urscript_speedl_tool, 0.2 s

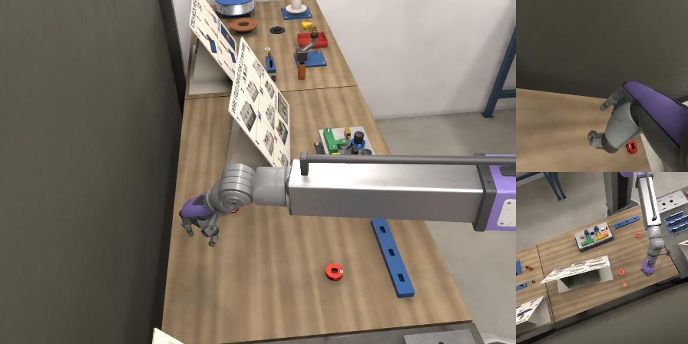R -165 751 626, 0 100 0, -86 0 52, 24, tips 15 17 122, 15 77 123, 6 36 87, -9 31 78, -18 32 70. Base. Camera 834, -3 67 75, 100 5 0

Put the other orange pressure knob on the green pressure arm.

speedl(in_tool([-0.004, 0.004, 0.002, 0.01, 0.01, 0.00]), a=5)
rq_move(190)
set_thumb([0.000, 0.000, 0.000])
set_index([0.000, 0.000, 0.000])
set_middle([0.000, 0.000, 0.000])
set_ring([0.000, 0.000, 0.000])
set_little([0.000, 0.000, 0.000])
set_base([-0.008, -0.214, 0.00])
